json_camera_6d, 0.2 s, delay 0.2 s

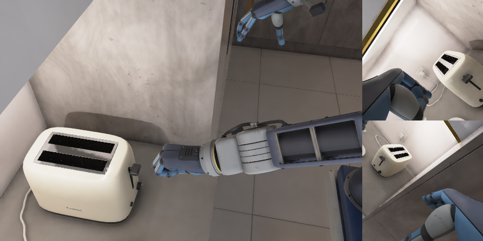R 195 -201 835, -1 70 71, -98 -14 13, 81, tips 13 -10 103, 18 89 104, 3 89 105, -11 90 102. L -34 106 700, -41 59 70, 89 42 17, 0, tips 17 -37 67, 14 -40 105, 5 -37 63, -8 -33 55. Camera 1765, 1 -70 -71
{"right": {"position": [0.195, -0.201, 0.835], "rotation": [-0.192, 0.699, -0.689, -0.981, -0.145, 0.127], "gripper": 0.081, "thumb": [0.013, -0.010, 0.103], "index": [0.018, 0.089, 0.104], "middle": [0.003, 0.089, 0.105], "ring": [-0.011, 0.090, 0.102]}, "left": {"position": [-0.034, 0.106, 0.700], "rotation": [0.190, -0.696, 0.692, 0.893, 0.416, 0.172], "gripper": 0.000, "thumb": [0.017, -0.037, 0.067], "index": [0.014, -0.040, 0.105], "middle": [0.005, -0.037, 0.063], "ring": [-0.008, -0.033, 0.055]}}

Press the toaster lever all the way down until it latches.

{"right": {"position": [0.195, -0.201, 0.835], "rotation": [-0.192, 0.699, -0.689, -0.981, -0.145, 0.126], "gripper": 0.081, "thumb": [0.013, -0.010, 0.103], "index": [0.018, 0.089, 0.104], "middle": [0.003, 0.089, 0.105], "ring": [-0.011, 0.090, 0.102]}, "left": {"position": [-0.073, 0.101, 0.763], "rotation": [0.190, -0.698, 0.690, 0.806, 0.512, 0.296], "gripper": 0.000, "thumb": [0.017, -0.038, 0.068], "index": [0.014, -0.041, 0.105], "middle": [0.005, -0.036, 0.063], "ring": [-0.008, -0.033, 0.056]}}
